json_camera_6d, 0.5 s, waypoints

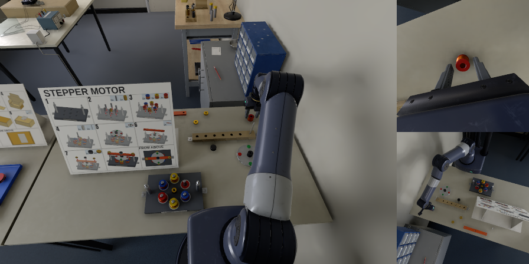R 289 -89 975, 0 61 79, 100 -5 4, 47. Base. Head -3 53. Camera 758, 0 -60 -80
{"arm": {"position": [0.289, -0.089, 0.975], "rotation": [-0.067, -0.790, 0.610, 0.998, -0.053, 0.040], "gripper": 0.047}, "base": [0.000, 0.000, 0.000], "head": [-0.061, 0.924]}

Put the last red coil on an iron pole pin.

{"arm": {"position": [0.290, -0.085, 0.981], "rotation": [-0.065, -0.791, 0.608, 0.998, -0.055, 0.036], "gripper": 0.024}, "base": [0.000, 0.000, 0.001], "head": [-0.059, 0.924]}
